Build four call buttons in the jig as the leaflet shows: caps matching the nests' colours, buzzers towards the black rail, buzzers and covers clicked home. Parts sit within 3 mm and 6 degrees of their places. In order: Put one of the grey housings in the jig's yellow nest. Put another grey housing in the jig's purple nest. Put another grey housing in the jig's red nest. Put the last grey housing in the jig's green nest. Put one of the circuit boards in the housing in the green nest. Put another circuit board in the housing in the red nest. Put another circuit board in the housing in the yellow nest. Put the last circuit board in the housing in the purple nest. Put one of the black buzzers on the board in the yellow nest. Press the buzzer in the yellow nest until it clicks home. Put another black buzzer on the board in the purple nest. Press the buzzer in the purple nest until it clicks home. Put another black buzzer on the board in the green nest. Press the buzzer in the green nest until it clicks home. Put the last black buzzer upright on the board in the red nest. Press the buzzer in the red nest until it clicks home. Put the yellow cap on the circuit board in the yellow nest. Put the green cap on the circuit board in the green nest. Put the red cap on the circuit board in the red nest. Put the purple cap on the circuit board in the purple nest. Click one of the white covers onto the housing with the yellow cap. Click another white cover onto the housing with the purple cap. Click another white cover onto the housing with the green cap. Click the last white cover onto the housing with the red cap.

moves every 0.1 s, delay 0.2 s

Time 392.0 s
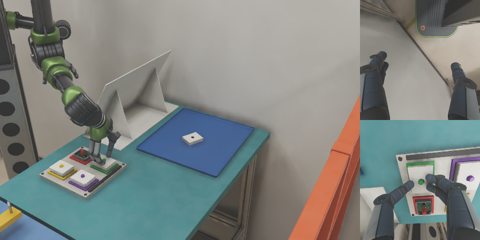C530 R436691526501600500446500416024t500479645i512520646m488520646e383618583 L362683674512599503403512477126t500575645i512426647m488426647e294594657

R520481488500495501500t500489499i500525500m500524500
R538479478500489500500t500499499i500507499m500506499
R554482471500484500500t500504500i500497500m500497500
R565487470500480500500i500493500m500493500
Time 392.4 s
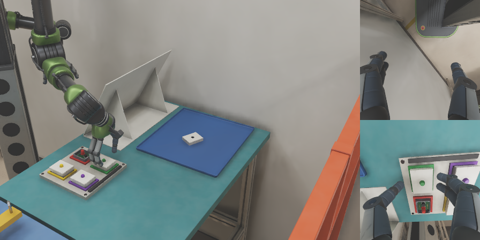C530 R441686522500600500450500413069t500459645i512545646m488544646e385619578 L362683674512599503403512477126t500575645i512426647m488426647e294594657

R572490473500478500500i500494500
R575493479500477500500
R576494487500475499500
R575495497500474499500
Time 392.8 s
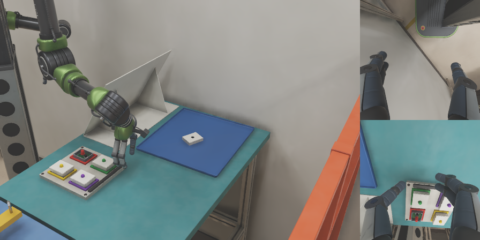C530 R460683514499600500469500405060t500462646i512538646m488538646e396620564 L362683674512599503403512477126t500575645i512426647m488426647e294594657

R574496508500473499500
R570498520500473500500
R566500532500473500500
R559501545501473499500
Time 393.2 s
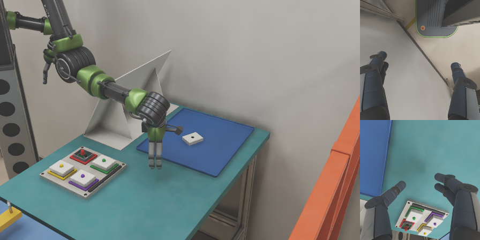C530 R485682512500600500499500400059t500462646i512537646m488538646e415615549 L362683674512599503403512477126t500575645i512426647m488426647e294594657

R551502555501474499500
R541504564501476499500
R533506570500478499500
R524508573500481499500
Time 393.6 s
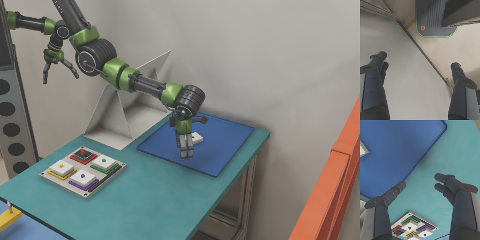C530 R505683526499600500529500404059t500462646i512537646m488538646e433607546 L362683674512599503403512477126t500575645i512426647m488426647e294594657

R516509573500484499500
R509511568500489500500
R504512561500493500500
R501513551
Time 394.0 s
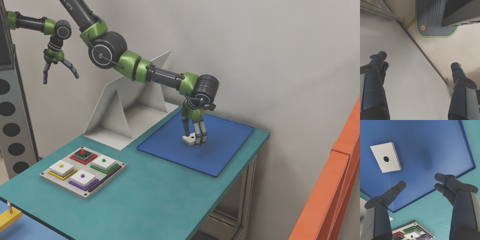C530 R514686550500600500549500413059t500462646i512537646m488538646e442604554 L362683674512599503403512477126t500575645i512426647m488426647e294594657

R499514541501498499500
R498514529
R498512518
R499509510
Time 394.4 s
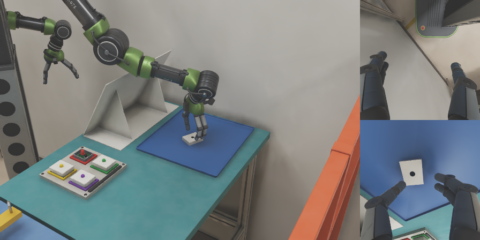C530 R515690567500600499553500415059t500462646i512537646m488538646e444604561 L362683674512599503403512477126t500575645i512426647m488426647e294594657

hold
hold
R498500500
hold
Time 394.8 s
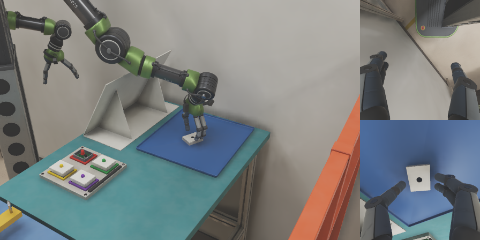C530 R515693570500600500553500415059t500462646i512537646m488538646e445603563 L362683674512599503403512477126t500575645i512426647m488426647e294594657

hold
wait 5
R498498500
hold
hold
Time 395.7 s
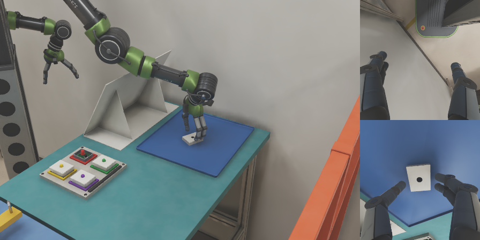C530 R514694570500600500553500415059t500462646i512537646m488538646e445604563 L362683674512599503403512477126t500575645i512426647m488426647e294594657

hold
R499506500
R499513500
R499515500
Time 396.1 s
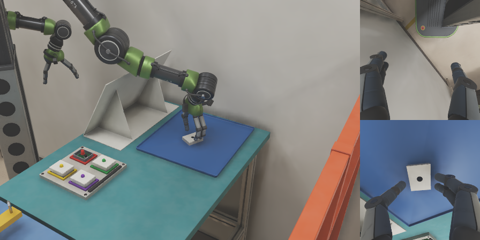C530 R514694570500600500553500415059t500462646i512537646m488538646e444604563 L362683674512599503403512477126t500575645i512426647m488426647e294594657

R499512500
R499507500500500500500
hold
hold
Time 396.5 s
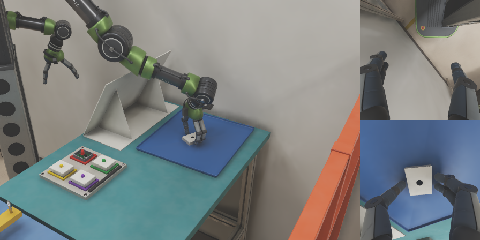C530 R514698570500600500553500415059t500462646i512537646m488538646e447602563 L362683674512599503403512477126t500575645i512426647m488426647e294594657

hold
hold
Rt500505500i500495500m500495500
hold
Rt500505500m500495500
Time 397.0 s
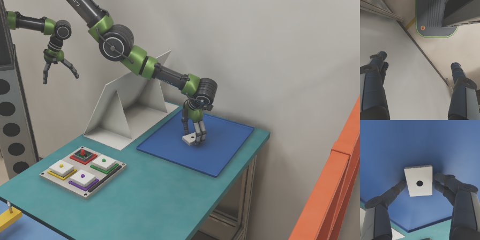C530 R514699570500600500553500415059t500462646i512537646m488538646e448601562 L362683674512599503403512477126t500575645i512426647m488426647e294594657

Rt500505500i500495500m500495500
Rm500495500
Rt500501500i500500501m500500501
Rt500512497i500492499m500492499
Rt500524492i500483496m500483496
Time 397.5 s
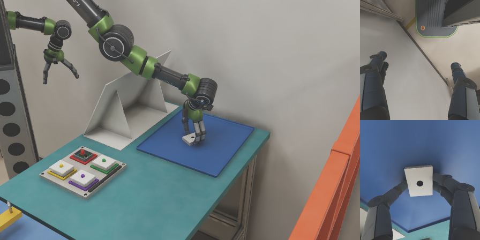C530 R514699570500600500553500415048t500467646i512532646m488532647e448601562 L362683674512599503403512477126t500575645i512426647m488426647e294594657

Rt500532487i500475492m500475492
Rt500528489i500476493m500476493
Rt500527491i500475493m500475493
Rt500526491i500476493
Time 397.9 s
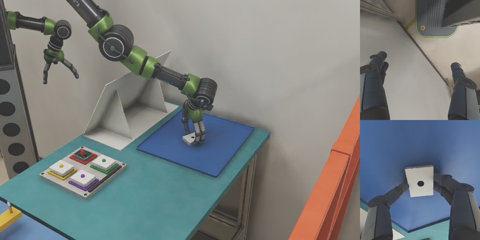C530 R514699570500600500553500415045t500471644i512532647m488532647e448601562 L362683674512599503403512477126t500575645i512426647m488426647e294594657

R499498500m500476493
R499496500t500525492i500477494
R499491498m500477494
R499483494
R498477481500501500500
R497474463500503500500
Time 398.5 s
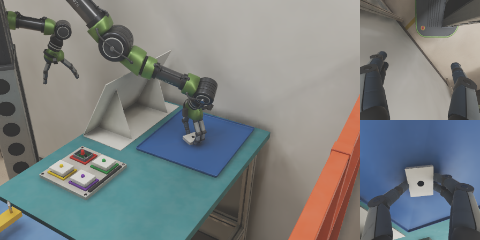C530 R514698570500600500553500415045t500470644i512532647m488532647e447602562 L362683674512599503403512477126t500575645i512426647m488426647e294594657

R494476444500506500500t500524493i500478494
R492478431500510500500
R487481425500514500500
R481484423500516501500m500478494
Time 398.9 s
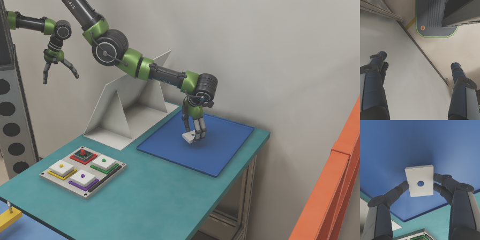C530 R514690560500600500551500414045t500470644i512532647m488532647e443605559 L362683674512599503403512477126t500575645i512426647m488426647e294594657

R473486426499519501500
R465487431499521500500t500524493i500479494
R454489441499524500500t500523493
R444490452499526500500
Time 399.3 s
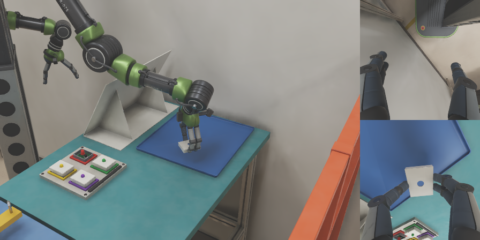C530 R508685535500600501535501406045t500470645i512532647m488532647e437606550 L362683674512599503403512477126t500575645i512426647m488426647e294594657

R435492466499527500500
R429494479499526500500
R425496493500525500500
R423498503500524501500
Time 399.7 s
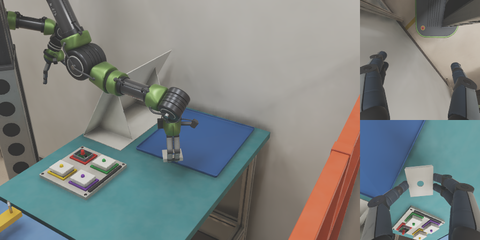C530 R491681517500600500507500400045t500470645i512532646m488532647e422613548 L362683674512599503403512477126t500575645i512426647m488426647e294594657

R423499513500523501500
R423501519500522501500
R424502524500520501500
R424503528500519501500
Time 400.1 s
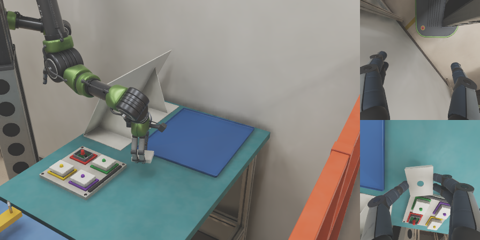C530 R466681517500600500479500402045t500470645i512532646m488532647e401619559 L362683674512599503403512477126t500575645i512426647m488426647e294594657

R426504530499517501500
R430505531499515501500
R437506529499512500500
R445507526500509500500
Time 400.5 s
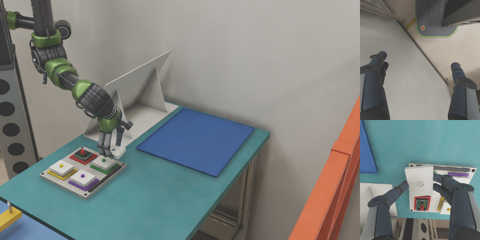C530 R441681525500600500458501409045t500470645i512532646m488532647e384619579 L362683674512599503403512477126t500575645i512426647m488426647e294594657

R454508522500506501500
R463509518
R472510514
R481510509
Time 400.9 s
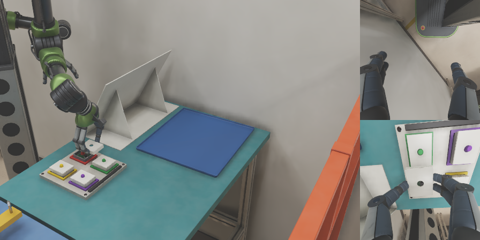C530 R422683534501600500447500415045t500470645i512532646m488532647e380614598 L362683674512599503403512477126t500575645i512426647m488426647e294594657

R490508505
hold
R499502501
hold
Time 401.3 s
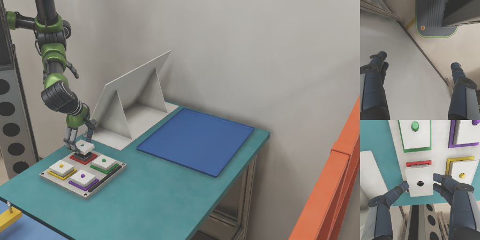C530 R414687538500600500446500416045t500470645i512532646m488532647e382612604 L362683674512599503403512477126t500575645i512426647m488426647e294594657

hold
R500500500
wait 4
R501500499
hold
hold
hold
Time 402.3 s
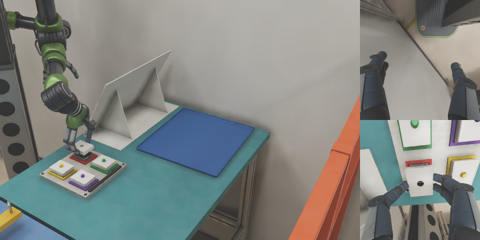C530 R414687539500600500446500416045t500470645i512532646m488532647e382612604 L362683674512599503403512477126t500575645i512426647m488426647e294594657

R500503501499501500500
R500505502498501500500
R500509502
R501510501
R501511500499500500500
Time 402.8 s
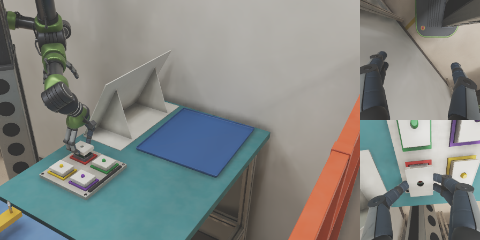C530 R414688539500600499446499416045t500470645i512532646m488532647e382612605 L362683674512599503403512477126t500575645i512426647m488426647e294594657

R500512499
R500513499
R500514500
R500513500
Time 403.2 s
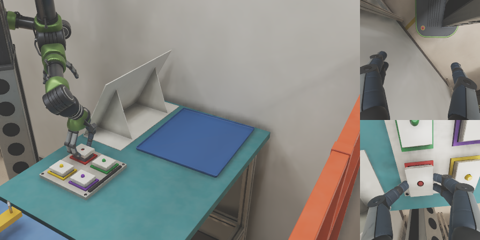C530 R414692539500600498446498416045t500470645i512532646m488531646e381612604 L362683674512599503403512477126t500575645i512426647m488426647e294594657

Rt500525493i500478494m500478494
hold
Rt500527492i500477494m500477493
Ri500478494
